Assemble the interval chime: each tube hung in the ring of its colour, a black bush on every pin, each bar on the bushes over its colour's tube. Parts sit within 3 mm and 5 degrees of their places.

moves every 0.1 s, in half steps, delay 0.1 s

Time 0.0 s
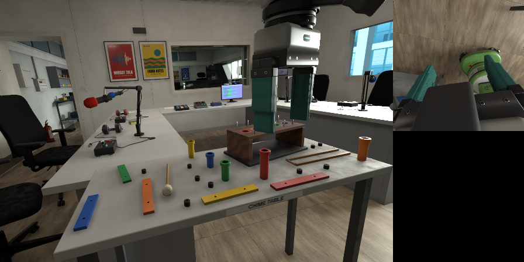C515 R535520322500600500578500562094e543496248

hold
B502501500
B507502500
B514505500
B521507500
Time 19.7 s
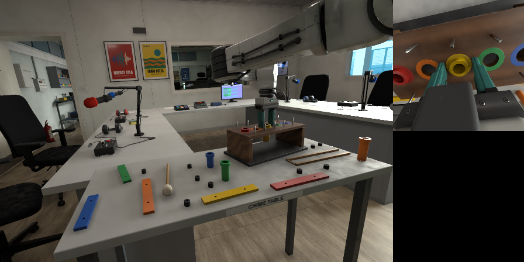C515 R577555461500600500590500544050e526490397

R541442482e508464511
R568442469
R586454460
R596470456
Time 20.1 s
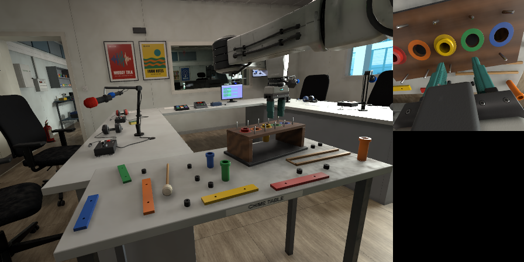C515 R591542455500600500590500544050e529484400

R602482455e544490529
R604492455e550494529
R604498455e561500532
R604502455e565502531
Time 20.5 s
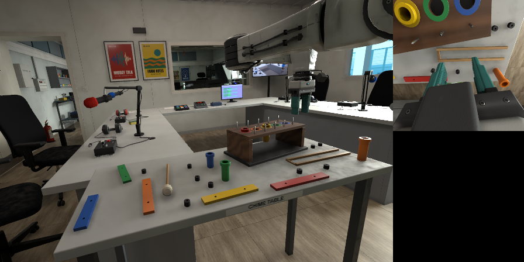C515 R613540446500600500590500544050e540482407

R601508453e566506529
R601508453e574510527
R602510455e578510524
R600518455e583514521
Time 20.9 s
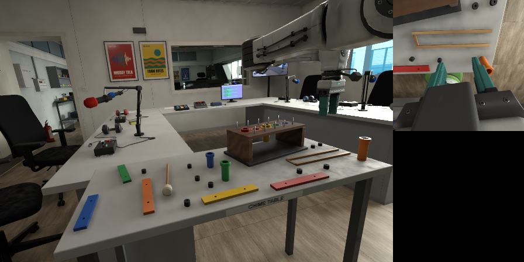C515 R635542436500600500590500544050e556484413

R598526456e584518517
R594534458e579520512
R575544466e566524506
R555546476e549526501
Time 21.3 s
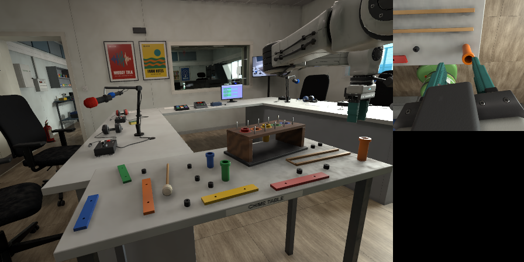C515 R653548428500600500590500544050e570487415

R532540486e528522499
R515530493e516516499
R504516497
hold
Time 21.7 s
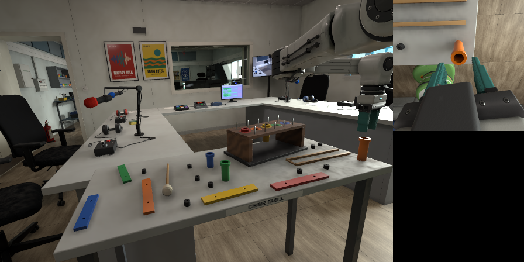C515 R659556425500600500590500544050e577492415

hold
R500508500
R500516500
R500526500
